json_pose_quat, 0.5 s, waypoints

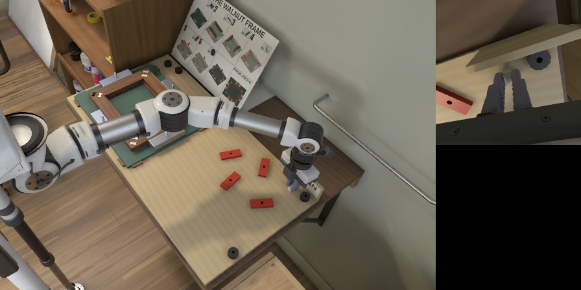R 851 -291 41, 0 0 -100, -6 -100 0, 12. Base. Camera 260 -658 1028, 39 49 -78, 82 -58 5
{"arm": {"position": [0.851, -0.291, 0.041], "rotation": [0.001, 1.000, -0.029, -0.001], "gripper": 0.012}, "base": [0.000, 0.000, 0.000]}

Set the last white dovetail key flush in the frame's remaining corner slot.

{"arm": {"position": [0.850, -0.291, 0.066], "gripper": 0.000}}
